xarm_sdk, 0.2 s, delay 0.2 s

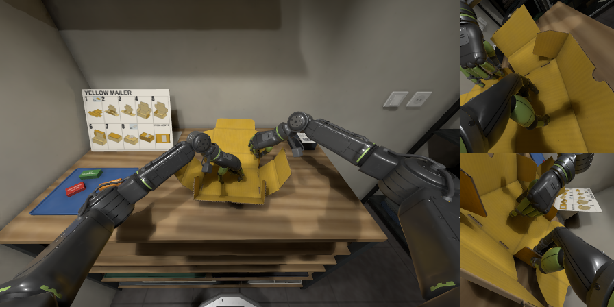R 612 -124 69, 33 2 -95, 3 100 3, 0, tips 14 36 124, 21 49 125, 4 49 125, -13 49 122, -27 87 109. L 517 -6 17, 0 -1 -100, -17 99 -1, 36, tips 17 -9 124, 16 -78 125, 6 -43 73, -10 -41 64, -21 -39 58. Base. Head 0 40. Camera 107 -1 502, 77 0 -64, 0 -100 0
right.set_servo_cartesian([611.5, -124.4, 68.8, 178.4, 19.0, 177.8])
right.set_gripper_position(0)
right.move_thumb(14.1, 36.3, 124.1)
right.move_index(20.8, 49.4, 125.0)
right.move_middle(3.9, 49.5, 124.8)
right.move_ring(-12.9, 48.7, 122.1)
right.move_little(-27.5, 86.9, 109.2)
left.set_servo_cartesian([516.8, -6.1, 16.8, -179.6, 0.1, -170.4])
left.set_gripper_position(322)
left.move_thumb(17.4, -9.2, 123.9)
left.move_index(16.4, -77.8, 124.8)
left.move_middle(6.5, -43.4, 72.5)
left.move_ring(-9.7, -40.8, 64.2)
left.move_little(-21.4, -39.3, 58.2)
base.move(0.0, 0.0, 0.0)
head.move(-0.1, 39.9)

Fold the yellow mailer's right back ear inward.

right.set_servo_cartesian([567.4, -122.0, 63.6, 178.1, 25.6, 177.6])
right.move_thumb(17.0, 55.7, 116.4)
right.move_index(19.9, 40.7, 120.6)
right.move_middle(4.4, 45.6, 123.1)
right.move_ring(-11.9, 45.2, 120.4)
right.move_little(-27.5, 87.0, 109.1)
left.set_servo_cartesian([517.5, -3.1, 4.0, -180.2, 0.0, -170.3])
left.set_gripper_position(362)
left.move_thumb(15.4, -8.7, 124.1)
left.move_index(15.0, -84.9, 125.3)
left.move_middle(6.5, -43.5, 72.0)
left.move_ring(-9.7, -40.8, 63.6)
left.move_little(-21.1, -39.4, 58.3)
base.move(0.0, 0.1, 0.0)
